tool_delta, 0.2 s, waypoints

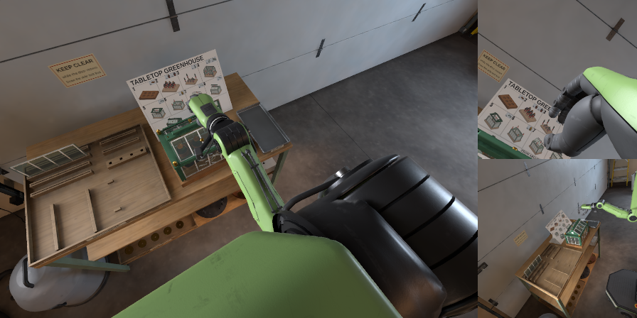R -132 527 454, -30 82 49, -42 -57 70, 23, tips 15 28 124, 23 66 125, 6 66 125, -10 40 66. Base. Camera 898, 0 87 49, 100 0 0

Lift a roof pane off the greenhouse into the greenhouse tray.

R500486520500500500501t500500499i500500500m500500500r500500500 B500500500
